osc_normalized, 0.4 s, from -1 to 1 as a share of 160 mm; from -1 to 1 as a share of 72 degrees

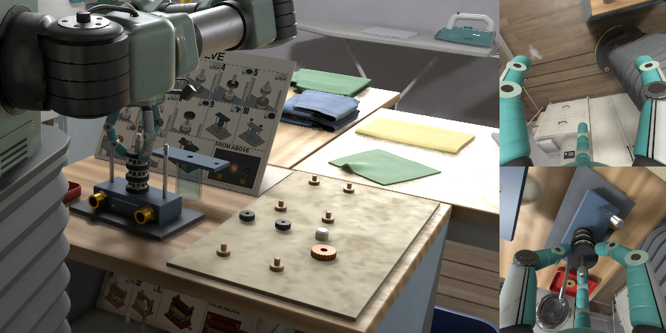R 516 -139 993, 0 0 -100, -92 38 0, 38, tips 0 -26 147, 24 14 147, -23 13 146. L 360 276 1176, 0 0 -100, 0 -100 0, 142, tips 0 82 147, 71 -41 147, -71 -41 147. Base. Camera -762 -519 1429, 94 12 -33, 15 -99 7

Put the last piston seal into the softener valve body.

[-0.006, 0.004, -0.012, 0.000, 0.000, 0.000, 0.75, -0.006, 0.010, -0.005, -0.008, -0.002, -0.008, 0.014, -0.009, -0.007, 0.000, 0.000, 0.000, 0.000, 0.000, 0.000, -1.00, 0.000, 0.000, 0.000, 0.000, 0.000, 0.000, 0.000, 0.000, 0.000, 0.000, 0.000, 0.000]
